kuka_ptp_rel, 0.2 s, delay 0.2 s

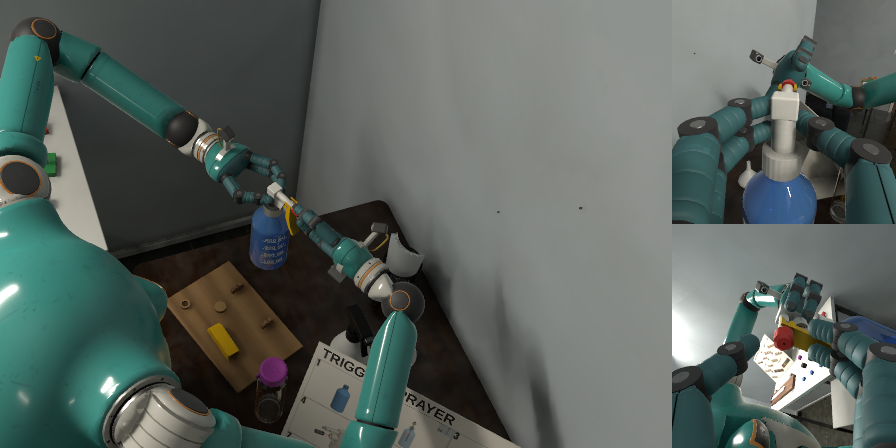R joints 54 43 -20 100 131 -61 93, 464 -19 1070, -13 99 0, 42 6 -91, 40, tips 0 -29 146, 12 27 146, -12 28 147. L joints 87 80 -89 118 46 36 123, 453 59 1056, 19 -98 9, -98 -19 1, 13, tips 0 15 145, 12 -15 146, -12 -14 146. Torso joints 444. Base. Camera -138 -643 2300, 42 39 -82, 78 -62 11

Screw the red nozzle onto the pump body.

R: PTP_REL {A1 -0.83, A2 1.18, A3 1.61, A4 -1.12, A5 1.44, A6 -2.28, A7 -0.88}
L: PTP_REL {A1 -0.01, A2 0.02, A3 -0.03, A4 -0.04, A5 -0.03, A6 0.07, A7 0.04}
L: GRIP(0.0)
